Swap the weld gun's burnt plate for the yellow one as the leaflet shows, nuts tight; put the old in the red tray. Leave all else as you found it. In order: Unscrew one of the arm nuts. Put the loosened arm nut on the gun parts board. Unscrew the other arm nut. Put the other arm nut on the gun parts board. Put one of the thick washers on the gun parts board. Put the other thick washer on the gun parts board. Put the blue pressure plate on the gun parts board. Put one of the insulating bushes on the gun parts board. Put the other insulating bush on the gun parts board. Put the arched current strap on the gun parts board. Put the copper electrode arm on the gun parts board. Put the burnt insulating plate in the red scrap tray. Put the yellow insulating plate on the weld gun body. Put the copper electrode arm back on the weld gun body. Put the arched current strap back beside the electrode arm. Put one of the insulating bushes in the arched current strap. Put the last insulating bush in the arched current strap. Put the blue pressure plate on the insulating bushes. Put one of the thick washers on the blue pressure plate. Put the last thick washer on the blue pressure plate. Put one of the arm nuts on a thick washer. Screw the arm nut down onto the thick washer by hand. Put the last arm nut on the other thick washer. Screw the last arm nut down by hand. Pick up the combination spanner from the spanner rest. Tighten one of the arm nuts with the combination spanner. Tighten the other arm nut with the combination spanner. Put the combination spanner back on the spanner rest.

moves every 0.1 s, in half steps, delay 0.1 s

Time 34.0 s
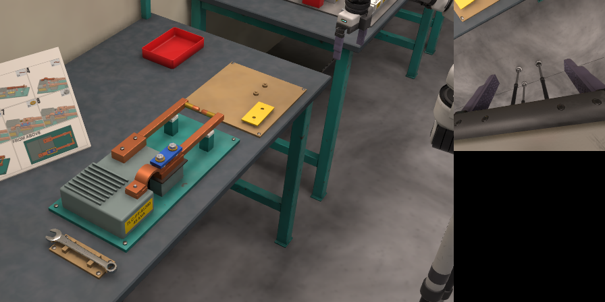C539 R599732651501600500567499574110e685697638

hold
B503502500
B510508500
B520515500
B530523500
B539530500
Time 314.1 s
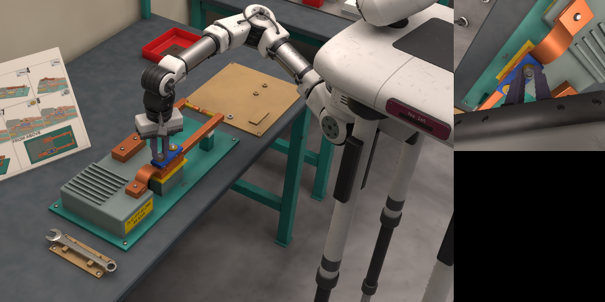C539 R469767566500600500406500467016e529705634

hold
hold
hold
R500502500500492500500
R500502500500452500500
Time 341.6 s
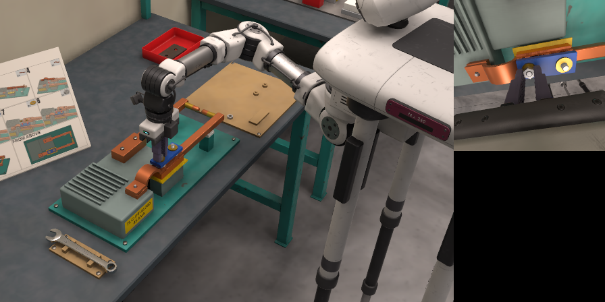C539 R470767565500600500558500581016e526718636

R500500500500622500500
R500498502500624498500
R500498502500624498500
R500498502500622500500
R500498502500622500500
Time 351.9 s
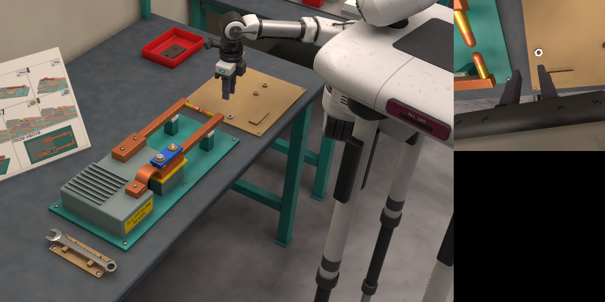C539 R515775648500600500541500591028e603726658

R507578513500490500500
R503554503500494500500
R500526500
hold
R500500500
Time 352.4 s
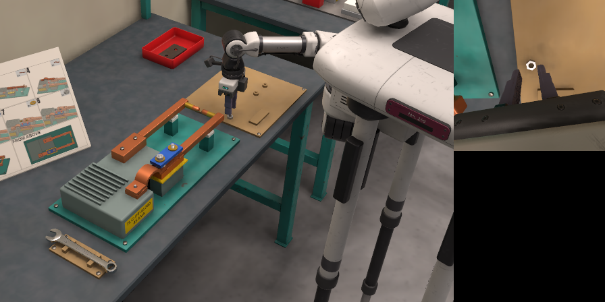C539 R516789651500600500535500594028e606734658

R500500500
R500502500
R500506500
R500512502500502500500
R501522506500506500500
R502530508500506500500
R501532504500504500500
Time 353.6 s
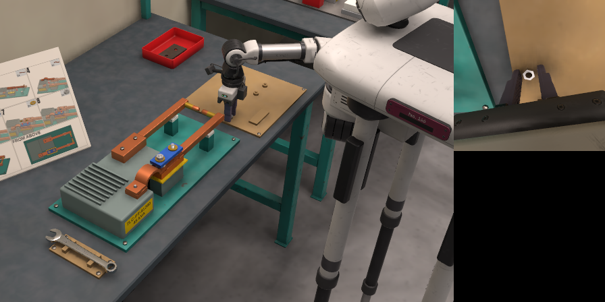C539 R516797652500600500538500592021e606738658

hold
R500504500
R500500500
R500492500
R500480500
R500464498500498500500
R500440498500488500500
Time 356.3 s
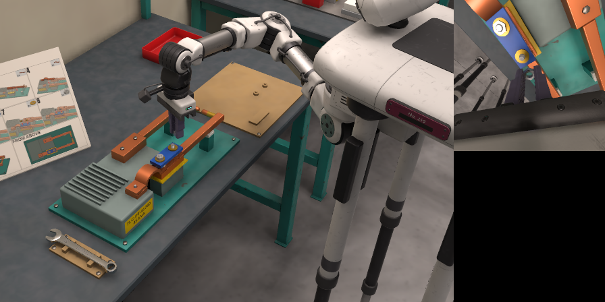C539 R478761581501600500438500578016e540715645

hold
hold
hold
R500504500500498500500
R498510500500494500500
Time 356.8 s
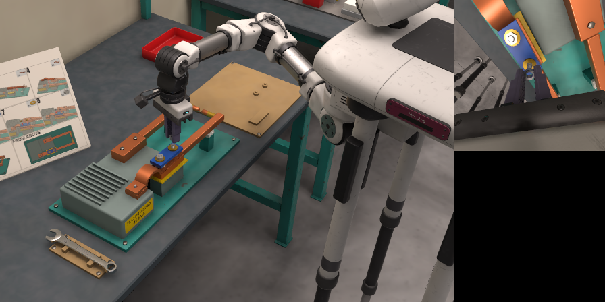C539 R477761577500600500435500576016e537715643

R498518500500494500500
R500522500500494500500
R500520500
R500516500
hold
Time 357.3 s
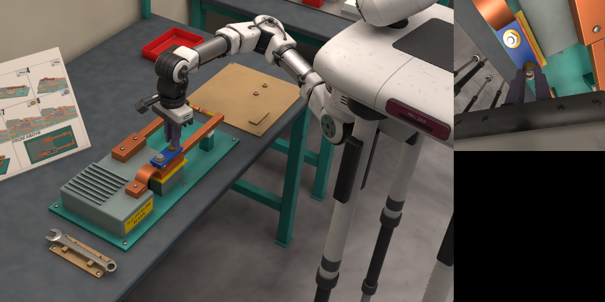C539 R477765577500600500432500573016e537717644

R500504500
hold
hold
R500500502500548500500
R500500502500596498500
R500500502500620498500
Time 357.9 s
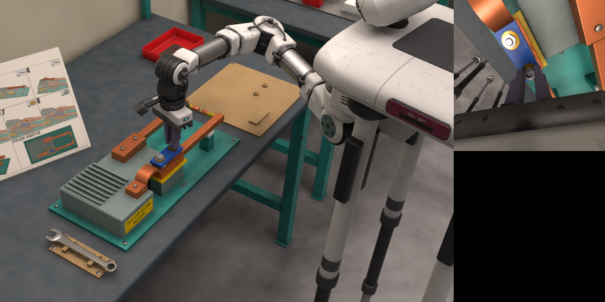C539 R477766577500600500440500580016e537717644

R500500500500622500500
R500500500500624500500
R500500500500624500500
R500500500500622500500
R500500500500622500500
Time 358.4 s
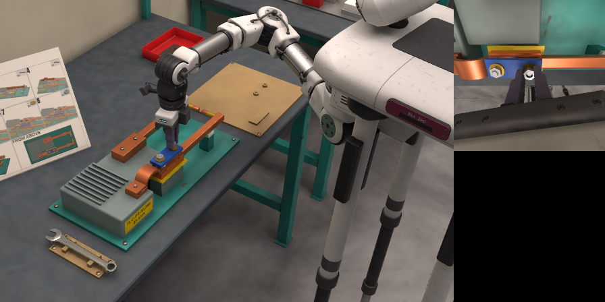C539 R477766577500600500543500590016e539709643

R500500500500622500500e503488497
R498500500500622500500
R498500500498622500500e499508502
R498500500498622500500e499508502
R498500499500622500500e500498500
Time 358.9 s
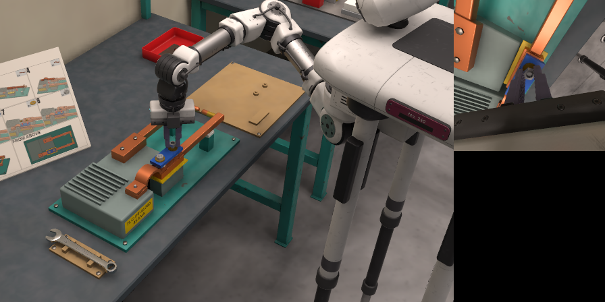C539 R477766577500600500600500504016e540705642

R498500499500624500500e500500500
R498500499500624500500
R498500500498622500500e500502500
R498500500498622500500e498506500
R498500500500622500500e498504500
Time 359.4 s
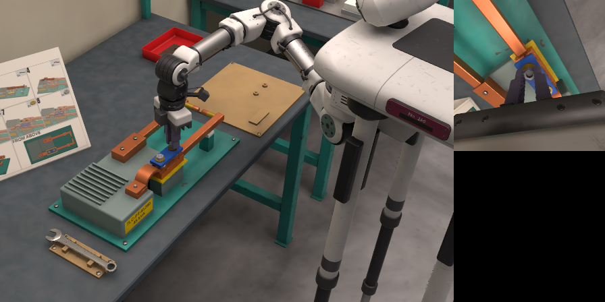C539 R477767577500600500550500413016e540705642

R498500500500622500500e498506500
R496500501500622500500
R496500501500624500500e498502500
R496500501500624500500e498502500
R496500501500622500500e502494500
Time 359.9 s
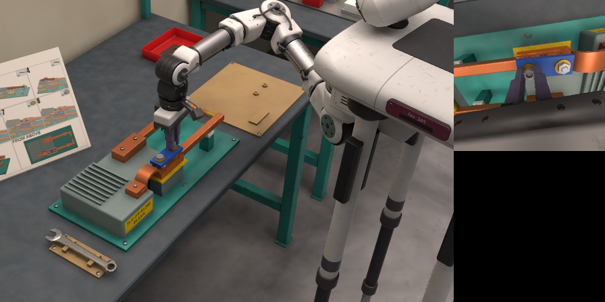C539 R477767577500600500446500416016e540705642

R498500500500614500510e500504502
R498500500500576500508
hold
hold
R498500500500492500500
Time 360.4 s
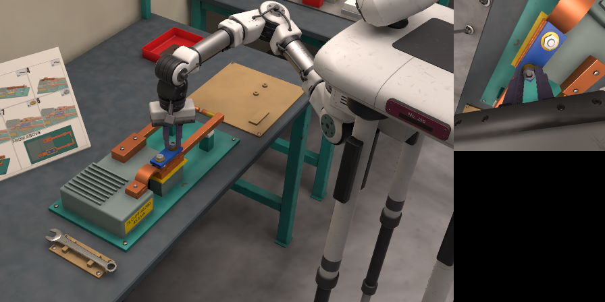C539 R477767577500600500403500478026e540706642

R500500500500452500500
R500500500500406500500e494532508
R502500500500382500500
R500500500500378500500
R500500500500378500500
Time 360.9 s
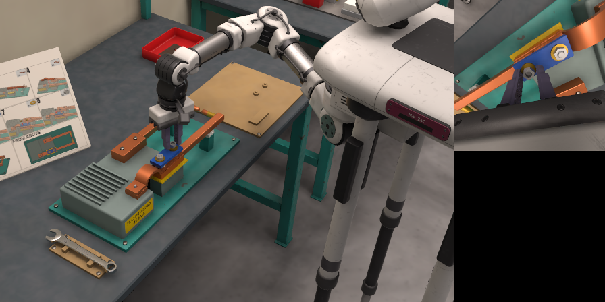C539 R477767577500600500428500430024e538711643

R500500500500378500500
R500500500500378500500
R500500500500376502500
R500500500498376500500e492532502
R500500502500378500500
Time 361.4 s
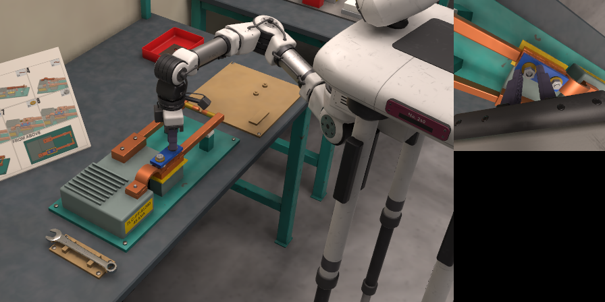C539 R477766577500600500529500404024e537718644

R500500500500378500500e500504502
R500500500500378502500e502492500
R500498500500378500500
R500498500500378500500
R500500500498378500500e502494500
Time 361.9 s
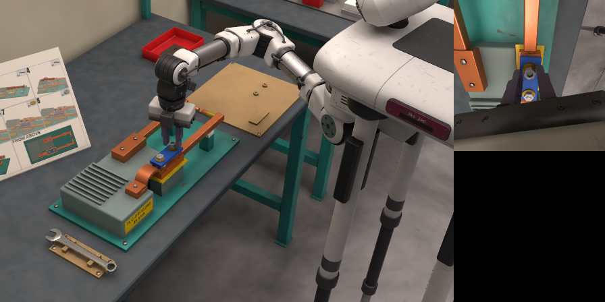C539 R477766577500600500598500481024e536721644

R500500500498378500500
R500500500500378502500
R500500500500376500500e498506500
R500500500500376500500e504482499
R500498500500378500500
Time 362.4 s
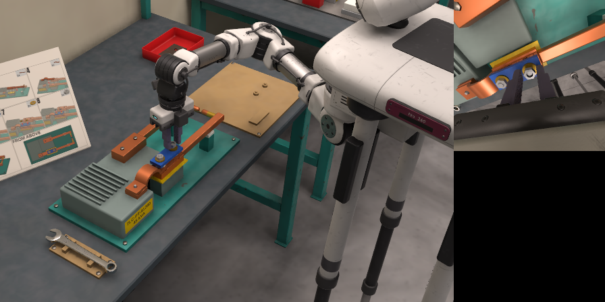C539 R477766577500600500562500579024e536722644

R502500500500378502500
R500500500500378500500
R500500500500378500500
R500500500500386500476
R500500500500426500500
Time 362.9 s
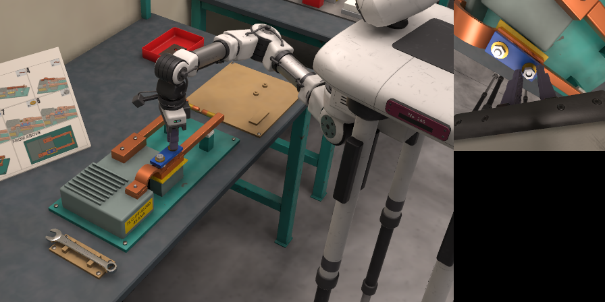C539 R477766577500600500459500591024e535724644

R500500500500470500500
hold
R500500500500508500500
R500500500500548500500
R498500500500594500500
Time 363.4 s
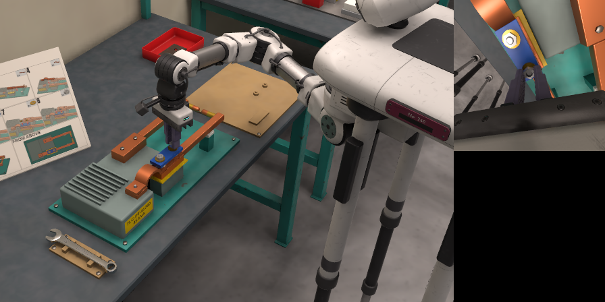C539 R477766577500600500433500574016e535726644

R498500500500618500500
R498500500500622500500
R498500500500622500500
R498500500500622500500
R498500500500624500500
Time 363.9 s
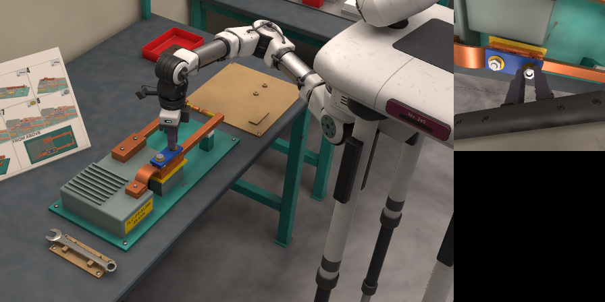C539 R477766577500600500522500598016e536720644

R498500500500624500500
R498498500500622500500
R498498500500622500500
R498498500500622500500
R498498500500624498500
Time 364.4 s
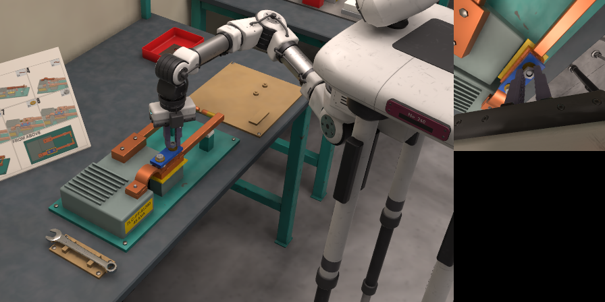C539 R477766577500600500597500526016e538712643

R498498500500624498500
R498498500500622500500e506470492
R498498500500622500500e500498500
R498498500500622500500
R498498500500622500500e500496498
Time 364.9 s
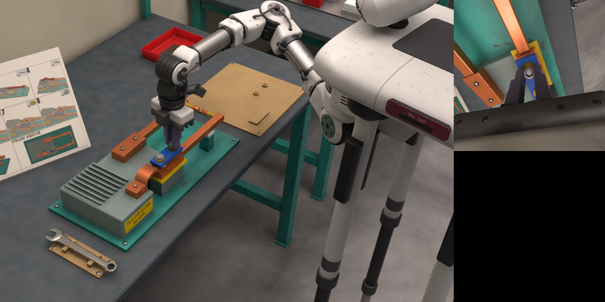C539 R477766577500600500567499426016e540706642

R498498500500624500500e500502500
R498498500500624500500e500498498
R498498500500622498500e498504500
R498498500500622498500e498500499
R498498500500622500500e498504500
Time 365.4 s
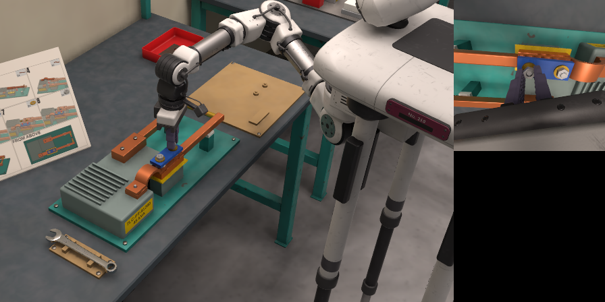C539 R477766577500600500465500406016e540706642

R498498500500622500500e500500500
R498498500500614500510
R498498500500576500508
hold
hold
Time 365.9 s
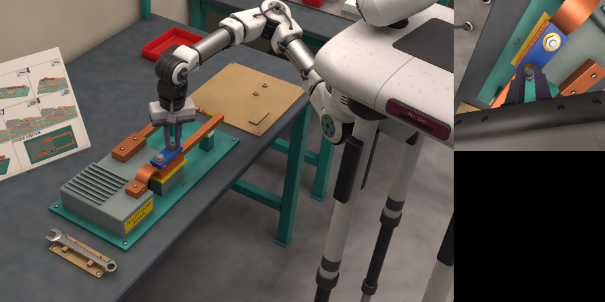C539 R477766577500600500403500475016e540704642

hold
hold
hold
hold
R500500500500452500500
R500500500500404500500
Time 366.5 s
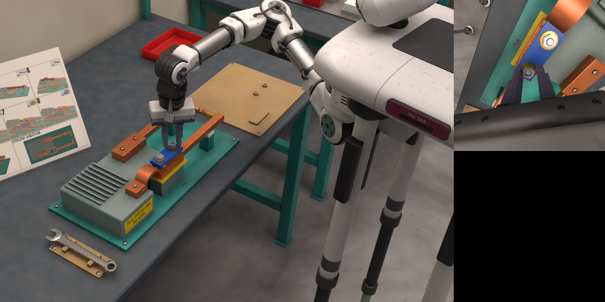C539 R477766577500600500403500477024e540703642

R502502500500380500500e490542509
R500502500500378502500
R500500500500376502500
R500500500500376502500
R502500500500378500500
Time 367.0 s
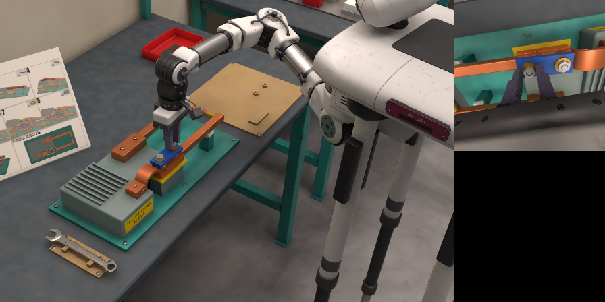C539 R477766578500600500465500406024e538712643

R500500500500378500500
R500500500500378500500
R500502500500378500500
R500500500500378502500
R500500500500378502500e496510499
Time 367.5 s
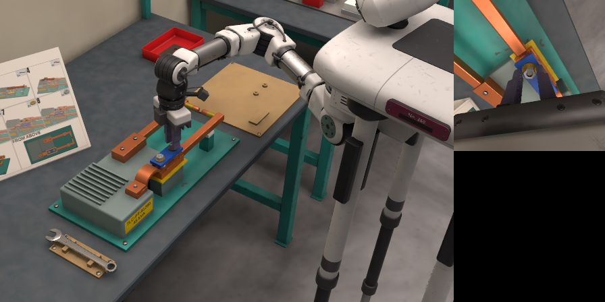C539 R477766577501600500567499425024e536719644

R500500500500378500500e500496500
R500500500500378500500
R500500500500376500500
R500500500500376500500e500494498
R500500500500378500500e504488501
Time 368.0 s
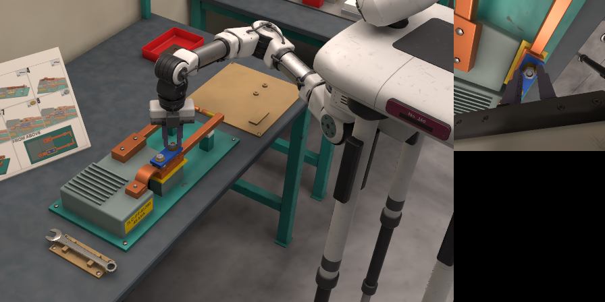C539 R477766577500600500597500525024e536722644

R500500500498378500500
R500500500498378500500e496514499
R500500500500378502500e501486498
R500500500500378502500
R500500500500378500500
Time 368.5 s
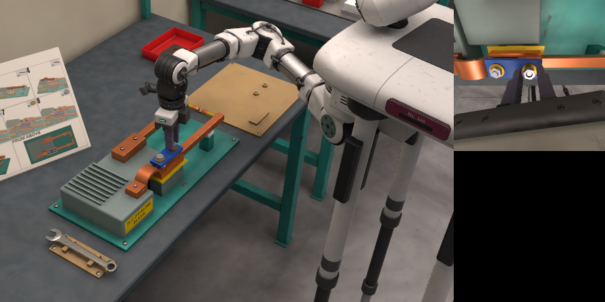C539 R477766577500600500523500597024e536721644

R500500500500378500500
R500502500500386500476
R500500500500426500500
R500500500500470500500
R500500500
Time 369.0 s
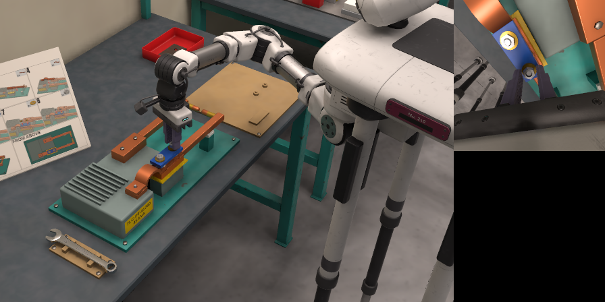C539 R477766577500600500434500575024e535725644

hold
hold
R500500500500508500500
R500500500500548500500
R500500500500592500500
